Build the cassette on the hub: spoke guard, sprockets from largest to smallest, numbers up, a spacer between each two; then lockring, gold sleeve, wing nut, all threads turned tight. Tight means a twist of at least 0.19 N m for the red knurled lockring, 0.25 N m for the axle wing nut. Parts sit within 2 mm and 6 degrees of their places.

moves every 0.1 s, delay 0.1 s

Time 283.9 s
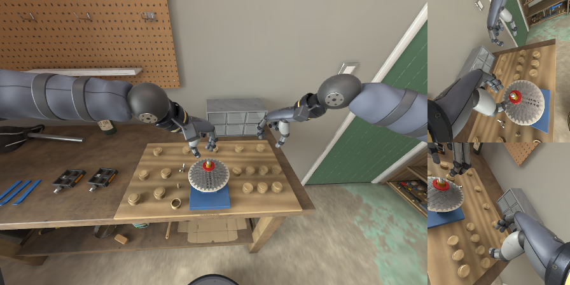C541 R547578348500600500440500580048t515515624i524578625m507578625r490541566l479539559e622539277 L489577335503600503424504436030t515476624i524431625m506430625r490460565l478461559e393518299

L473525522500530500500e480551504
L473535523500532500500e485564508
L472545523501533500500e494562509
L471550523501533500500
L471551523501533500500
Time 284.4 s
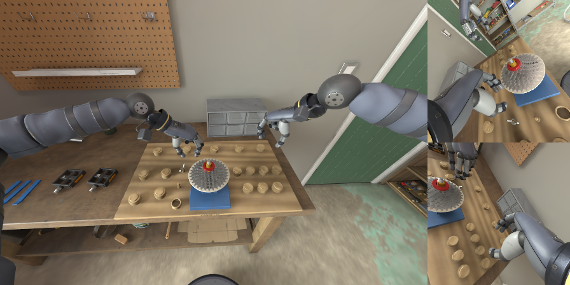C541 R547578348500600500440500580048t515515624i524578625m507578625r490541566l479539559e622539277 L475595347504600500401504488031t515476624i524430625m506430625r490460565l478461559e384546301

L476547520501530500500
L482540515500524500500
L488529510500516501500
L493519505501508501500
L497510502501503501500
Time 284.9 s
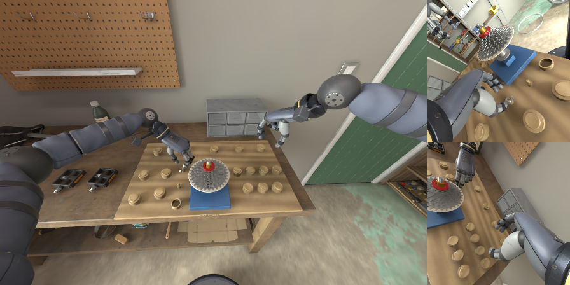C541 R547578348500600500440500580048t515515624i524578625m507578625r490541566l479539559e622539277 L464616356504600498405505531031t515476624i524430625m506430625r490460565l478461559e391561306

hold
hold
hold
hold
L500504500500501500500
L500508500500501499500
